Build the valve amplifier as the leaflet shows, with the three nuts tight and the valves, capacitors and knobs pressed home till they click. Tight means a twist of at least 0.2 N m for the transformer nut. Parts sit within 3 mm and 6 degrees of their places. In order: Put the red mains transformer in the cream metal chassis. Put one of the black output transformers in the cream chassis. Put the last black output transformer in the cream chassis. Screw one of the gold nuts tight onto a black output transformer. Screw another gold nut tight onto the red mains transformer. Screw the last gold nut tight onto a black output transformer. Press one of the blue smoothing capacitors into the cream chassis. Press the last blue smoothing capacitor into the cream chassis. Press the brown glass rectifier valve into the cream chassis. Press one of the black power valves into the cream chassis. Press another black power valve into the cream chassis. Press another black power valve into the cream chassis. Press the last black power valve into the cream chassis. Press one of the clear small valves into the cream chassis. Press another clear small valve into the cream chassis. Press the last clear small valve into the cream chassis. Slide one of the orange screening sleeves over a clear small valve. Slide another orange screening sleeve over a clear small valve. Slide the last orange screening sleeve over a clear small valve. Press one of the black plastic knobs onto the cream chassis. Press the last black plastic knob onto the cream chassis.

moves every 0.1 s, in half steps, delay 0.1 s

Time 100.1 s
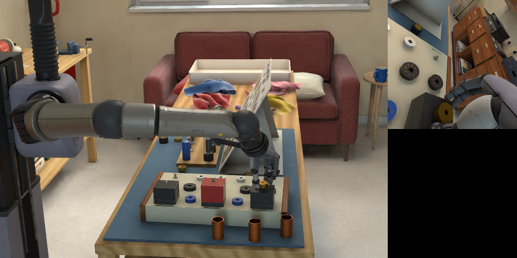C518 R539650599502600498563500577034t512516605i520563606m505562606r491534555e451599578

Rt500505500i500494500m500494500
R498498501499502498500
Rt500505500i500494500m500494500
R498498501500504500500t500505500i500495500m500496500
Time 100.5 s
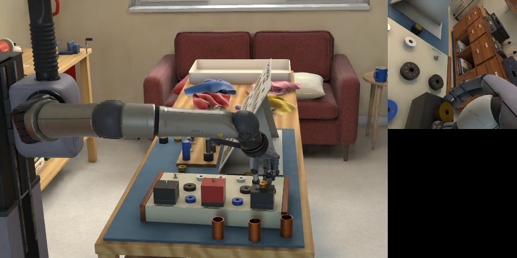C518 R539650599502600498564500577026t512519605i520559606m505558606r491534555e451599578

R498498501498526501500t500504500m500499500
R501498502498564501500t501512497i499493498m500493497r500500499
R499498503500598500500t503524491i498488495m499487494r500500497e463430485
R497498503501612497500t503526490i498487495m499487494
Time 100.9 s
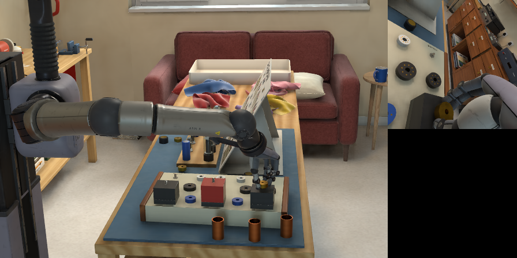C518 R539650599501600497574501567021t512522605i520555606m505556606r492534555e449596576

R497498505501612497500t503523492m500489496
R497496505502612499500t503522492m500490496r500500498
R499496503500614500500t503520492i499489496m500490496r500500498e522402628
R498496501499620498500t504518493i499490497m500491496r500500498
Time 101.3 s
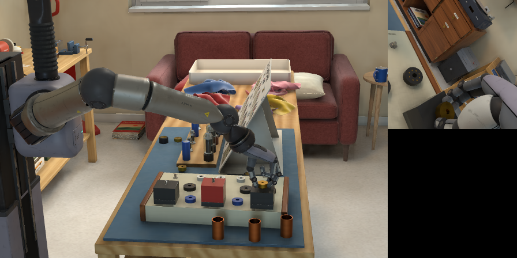C518 R538651598500600497600500507018t511524604i520555605m505555605r492534552e446579583

R498496501497626499500t504516495m501492497r500500498
R498494501497632499500t504516495r500501498
R499494503497634499500t503517494r500501498
R499496503499634498500t502514496i498492498m500494498r500501498e551564584
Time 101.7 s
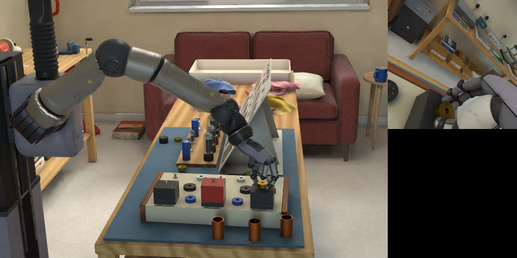C518 R538650598498600498579500439019t513523604i521555605m505554605r492534549e452570607

R501496502499630498500t502513496i498493498m500495498
R499496504499600498500t502516495i498492498r500501499
R497496505500558500500t503519494m500494497
Rt505519494
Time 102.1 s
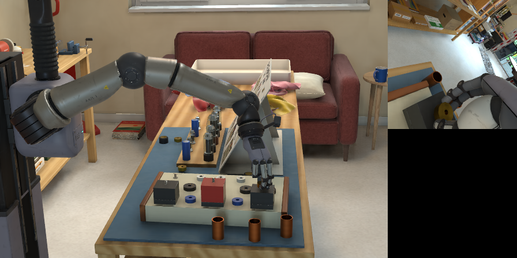C518 R537650598497600499516500401019t511522604i520554605m505554605r491535547e461583619

R497496503500504500500i498491497
Rt505514496i498493498m499494498
Rt504512497m499495499
Rt504513497
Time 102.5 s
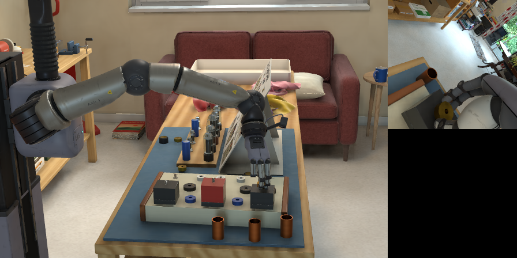C518 R537650598497600499506499400019t512523604i520555605m505554605r491536547e462586620

Rt504513496m500495498
R499496503
R499496504
hold
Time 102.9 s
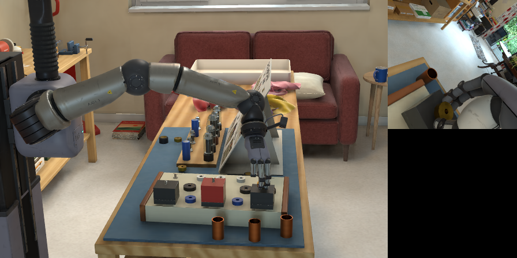C518 R537650598497600499506499400019t512523604i520555605m505554605r491536547e462586620

Rt504514496
Rt504517495i499490497m500493497
Rt504519494i499489497m500492497
hold
Rt503513496i499493498m500495498
R499496503t501503499i499498499m500499499
R499496503500484500500t500499500i499501500m500501500
R498496501500446500500t500497500i500502500m500502500
R498494501500404500500t500497500i500503500m500503500e456416462
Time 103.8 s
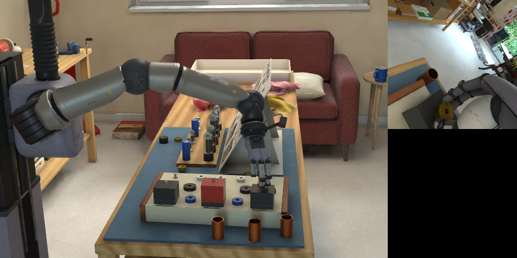C518 R537650598497600499511499401022t512522604i520557606m505556605r491536547e462585620

R496496501500378500500t500495500i500505500m500505500r500500501
R495498504500370500500t500494500i500505500m500506500r500499504
R497500503501368502500m500504500r500498505e452462396
R497500505501370502500t501499500r500498506
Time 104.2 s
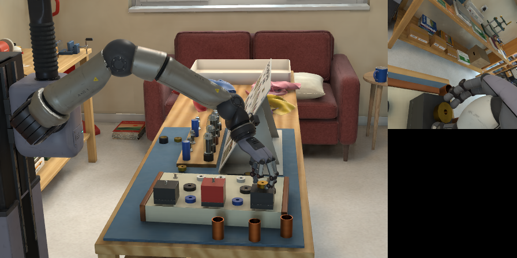C518 R538650598498600497572499431033t512516604i520562606m505562605r492535550e454572612

R497500505503374501500e460534343
R499498503502380499500r500500503
R499498498501384497500
R500496494501388497500
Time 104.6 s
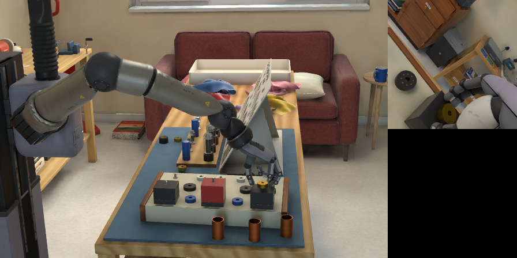C518 R538650600499600497600501499034t513516604i520563606m505563605r492534555e447574589

R498498494500388500500
R498498494500382500500
R497500497502396499500
R496500501504432499500
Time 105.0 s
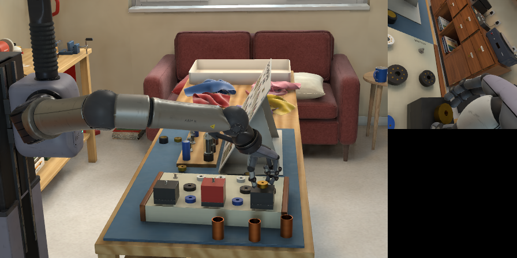C518 R539650599501600496579501562034t513516604i520563606m505563605r492534555e447593575

hold
hold
hold
hold
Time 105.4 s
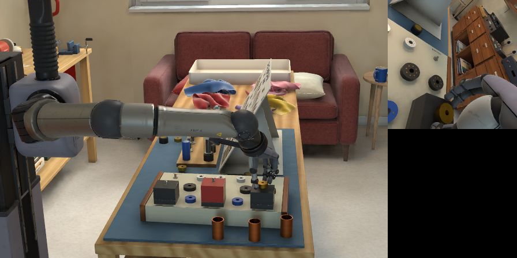C518 R538650599502600499564500577034t513516604i520563606m505563605r492534555e451599577

hold
hold
R500500500
hold
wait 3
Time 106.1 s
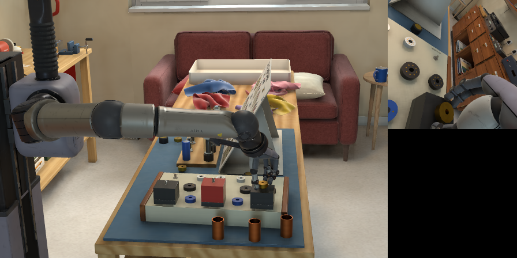C518 R539650599502600498564500577034t513516604i520563606m505563605r492534555e451599577

Rt500504500i500494500m500495500
R499498503
R499498503500502500500t500504500i500494500m500495500
R499498503500510500500t500503501i500495500m500495500
R499498503498544501500t500503500e474478479
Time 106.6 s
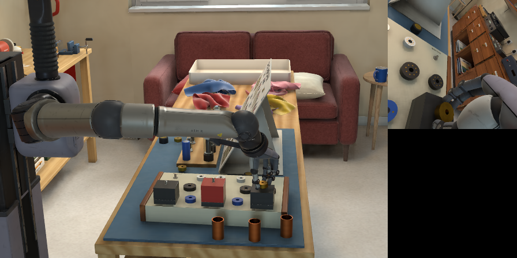C518 R539650599502600499565500576024t513520604i520557606m505557605r492534555e451599577

R498498501497582499500t500504500i500498500
R498498501499606498500t500506499i499496499m500498499
R497498505501612497500t502518495i498489497m500492497r500500498
R498498507502612499500t504528489i497484494m500487494
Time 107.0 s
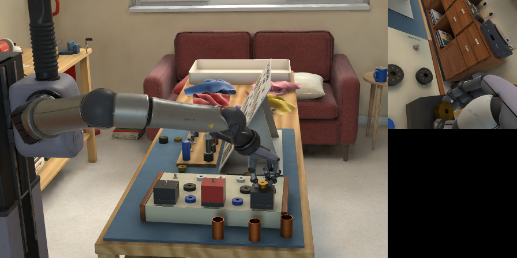C518 R539650598501600496592501539020t512522605i520555606m505555605r492534555e446592575

R498498507502614499500t505525490m500488495r500500498e519384625
R499496503499616498500t506521493i498488496m500490496r500500498
R499494503499624498500t507518494i499490497m500492497r500500498
R499494503497628499500t507516495i499490497r500500498
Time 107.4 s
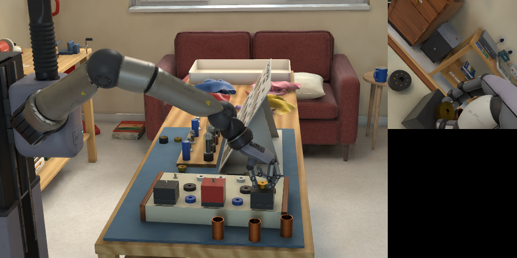C518 R538651598499600498596501473018t510524604i519554605m505554605r492534552e448573592

R499494503497632499500t506514496i499491497m499494497r500500498
R499496504497634499500t504512497i499492498m499495498r500500498
R501496504497634499500t503511497i499493498m500497499r500500498e556582572
R502496506499620498500m500498500r500501498
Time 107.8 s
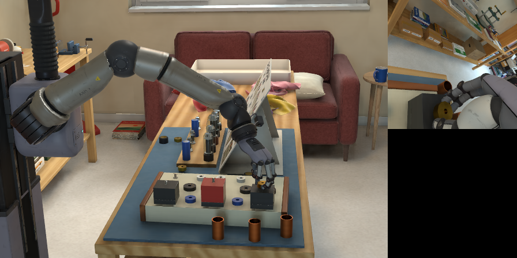C518 R537650598498600498549500413019t513522605i520554606m505552604r492534550e455573615

R500498506500580500500t503511497i499494498r500501498
Rt504512497i499495498m500498499
hold
R499496504500502500500t505513497r500501499
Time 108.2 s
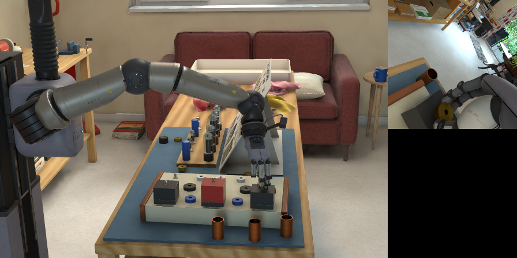C518 R537650598497600499507499400019t512521604i520553605m505553605r492535548e462585621

Rt505516496i499492498m500496499
Rt505519494i498491497m500494498
Rt503512497i499494499m500496499
Rt501503500i500499500m500499500
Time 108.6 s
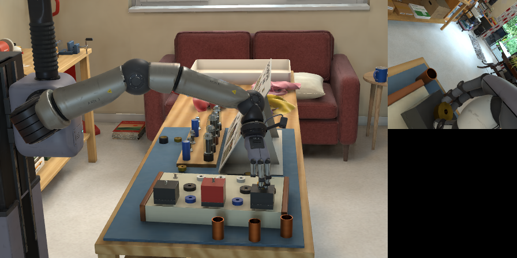C518 R537650598498600499506499400019t512522604i520554605m505553605r492536547e462586621

R501498502500484500500t500499500i500501500m500502500
R501498502501446502500t500497500i500502500m500503500
R499498504501404502500t500497500i500504500m500504500
R497498505503378501500t501496500i500507500m500506500r500499501e448414446
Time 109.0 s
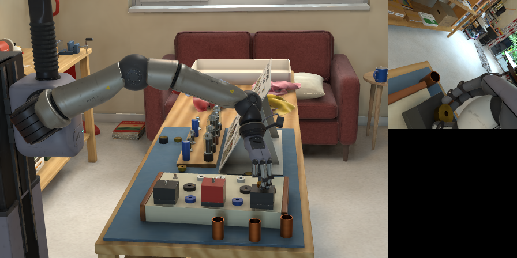C518 R538650598498600498523499403024t512518605i520555606m505555605r492536547e461583621

R496498506503370501500t501496500i500506500m500506500r500499504
R496500506503368501500t501498500r500499504
R498500507500368500500m500503500r500499505e457492365
R500500506502374499500t500501500r500499505
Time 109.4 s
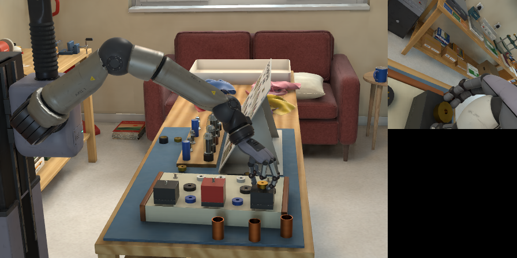C518 R538650598498600497584500446034t513515605i520562606m505562605r492535551e452570609

R501498504502380499500
R500496500502384499500
R501496496499384498500r500500501
R500496494501382497500
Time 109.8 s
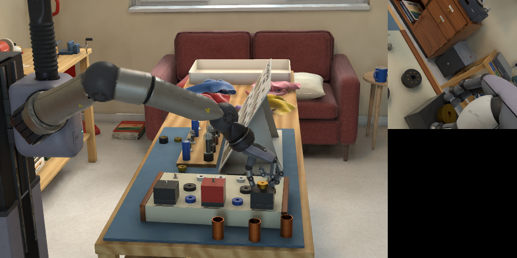C518 R539651600500600497599501516034t513516605i520562606m505563605r492534555e447579584

R500496494502380499500
R499498496504398499500
R496500501504436499500
hold
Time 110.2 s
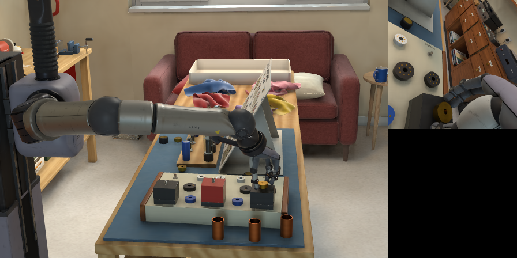C518 R539650599502600498569500573034t513516605i520562606m505563605r492534555e450597576

hold
hold
hold
Rt500506500i500494500m500495500
R498498501498502501500
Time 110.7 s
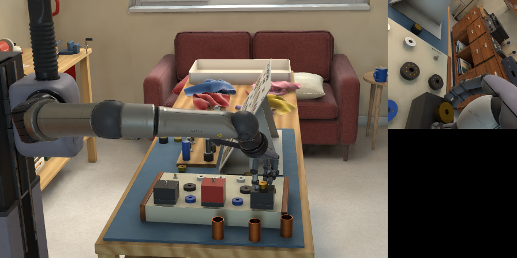C518 R539650599502600499564499577034t513516605i520562606m505563605r492534555e451599577

R498498501t500506500i500493500m500495500
R499498503498510501500t500505500m500495500
R499498503500544500500t500501499i500498499m501500500
R499498503499584498500t501514496i499492498m500495498r500500499e465444478
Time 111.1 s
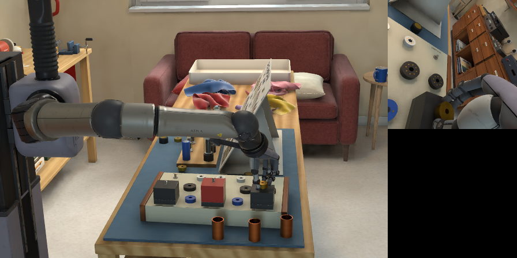C518 R539650599502600498565500576022t513521605i520556606m505557605r492534555e451599577

R497498505499608498500t503526490i498487495m500490495r500500497
R498496507499614498500t505532486i497484494m499487494
R498498507502614499500i497484494
R499496504501616497500i497484494m499487495r500500498
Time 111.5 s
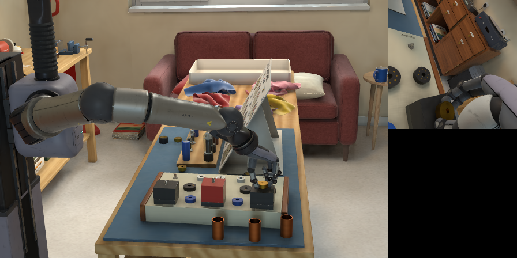C518 R538651599500600496595501531018t511523604i520554605m505555604r492534553e446586577

R500496500499618498500t505528488i498486495m500488495r500500498e526414647
R499494498499624498500t505526490i498487496r500500498
R499494498497630499500t504523492i498488496m501489496r500500498
R499494498497634499500t504520493i498489497m500492497r500500498e544522620
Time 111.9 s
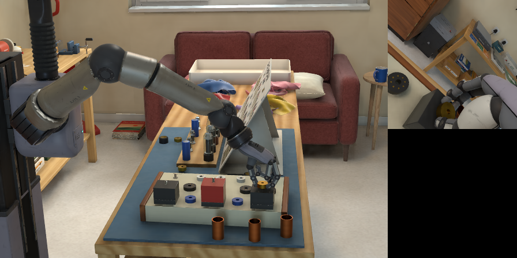C518 R538651598498600498593501463017t512525604i521553605m505555604r492534551e450571599

R500496500497634499500t502514496i498492498m500495499r500501498
R499496498497632499500t501512497i498494498m500496499r500501498
R498496501497616499500
R497496503499574498500t501512497i499495499m500497499r500501499
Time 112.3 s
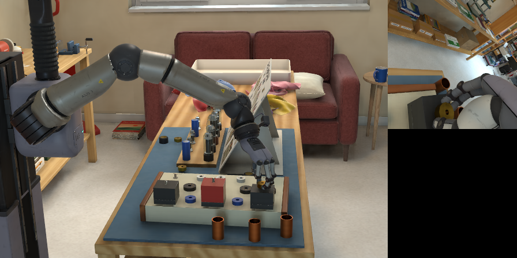C518 R538650598497600499538500408019t513522605i520553605m505555605r492535548e458577618

R495496504500534500500i499496499
R494496502500510500500t503512497r500501499
Rt502509498i499496499m500498499
Rt502511497i499495498m500497498
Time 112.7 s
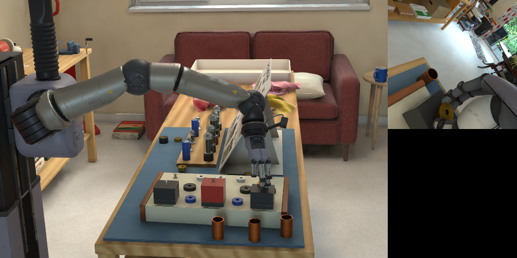C518 R537650598497600499506499400019t513523605i520554606m505555605r492536547e462586621

R498496501500498500500t501506498i499497499m500498499
Rt500501500i500499500m500499500
R498496501500480500500t500499500i500501500m500501500
R498496501500442500500t500498500i500502500m500503500e474442479
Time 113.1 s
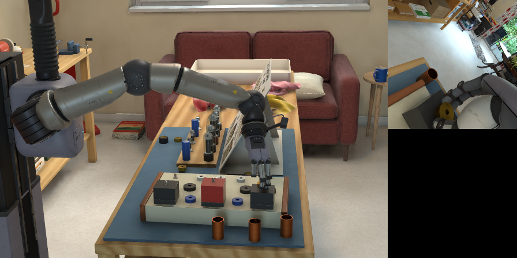C518 R537650598497600499506499400021t513522604i520554606m505556605r492536547e462586621

R498498501500402500500t500497500i500504500m500504500
R496498501500378500500t500495500i500508500m500506500r500499502
R495500504501368502500t499495500r500499504
R497500503501366502500t499497500r500499505e452464389
